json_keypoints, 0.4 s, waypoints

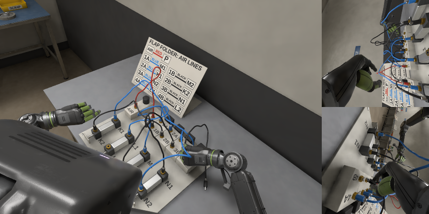R 465 -191 98, 74 34 -59, -42 91 0, 2, tips 16 33 124, 16 57 125, 7 45 63, -10 43 56, -22 42 51. L 503 199 206, 84 -42 -35, 24 85 -47, 17, tips 15 -24 125, 15 -70 125, 7 -44 74, -10 -40 66, -21 -39 59. Base. Camera -16 -129 826, 70 8 -71, 17 -98 6
{"right": {"points": [376.9, -231.9, 167.9, 469.9, -201.3, 97.6, 460.4, -181.0, 97.5], "thumb": [16.5, 33.4, 124.2], "index": [16.0, 56.7, 125.3], "middle": [6.8, 45.2, 63.0], "ring": [-10.2, 43.0, 56.1], "little": [-21.8, 42.0, 50.7]}, "left": {"points": [402.3, 250.3, 247.8, 507.2, 215.2, 197.7, 498.3, 183.5, 215.0], "thumb": [15.1, -24.3, 124.6], "index": [15.2, -69.5, 125.5], "middle": [6.6, -43.5, 74.4], "ring": [-9.6, -40.0, 65.6], "little": [-21.2, -38.8, 59.4]}, "base": [0.0, 0.0, 0.000]}

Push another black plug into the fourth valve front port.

{"right": {"points": [377.0, -231.8, 167.9, 469.4, -200.2, 97.6, 461.0, -182.1, 97.5], "thumb": [16.3, 46.9, 119.5], "index": [19.0, 42.6, 120.2], "middle": [6.7, 45.2, 62.9], "ring": [-10.6, 42.4, 55.9], "little": [-21.2, 41.2, 51.4]}, "left": {"points": [402.3, 250.0, 247.8, 507.2, 215.1, 197.7, 498.3, 183.2, 215.1], "thumb": [15.2, -24.1, 124.6], "index": [15.0, -69.7, 125.5], "ring": [-9.7, -40.0, 65.7], "little": [-20.8, -38.6, 59.3]}, "base": [-0.1, 0.0, 0.000]}
